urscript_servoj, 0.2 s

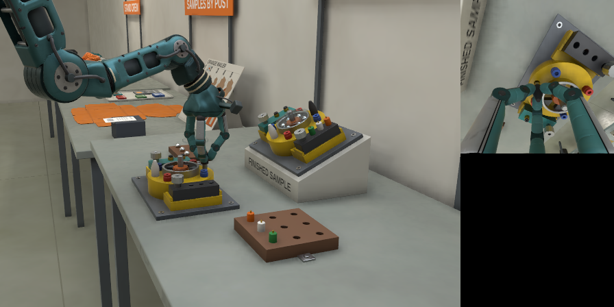R joints 16 12 91 -16 -67 -155, 488 -150 89, 0 0 -100, -77 64 0, 12, tips 0 -12 152, 12 7 152, -13 8 152. Torso joints 845. Base. Camera -462 -737 400, 84 46 -27, 48 -88 0
servoj([0.2863, 0.2131, 1.5907, -0.2833, -1.1646, -2.7024])
rq_move(235)
set_thumb([0.000, -0.012, 0.152])
set_index([0.012, 0.007, 0.152])
set_middle([-0.013, 0.008, 0.152])
set_torso([0.845])
set_base([0.000, 0.000, 0.0000])

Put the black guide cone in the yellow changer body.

servoj([0.2866, 0.2115, 1.5770, -0.2852, -1.1490, -2.6982])
rq_move(255)
set_thumb([0.000, 0.003, 0.143])
set_index([-0.009, -0.004, 0.139])
set_middle([0.007, -0.004, 0.139])
